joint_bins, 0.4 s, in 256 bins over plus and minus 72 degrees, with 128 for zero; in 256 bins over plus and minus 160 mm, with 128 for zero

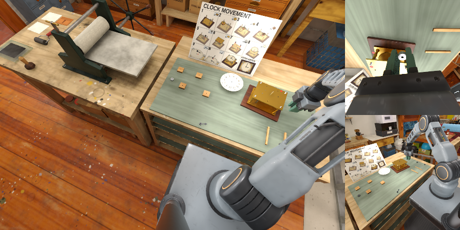R joints 23 44 87 0 49 -125, 539 -206 107, 0 0 -100, -98 -20 0, 18. Torso joints 522. Base. Camera -3 190 729, 40 17 -90, 39 -92 0

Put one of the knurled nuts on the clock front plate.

122 118 138 129 128 69 0 128 128 128 128
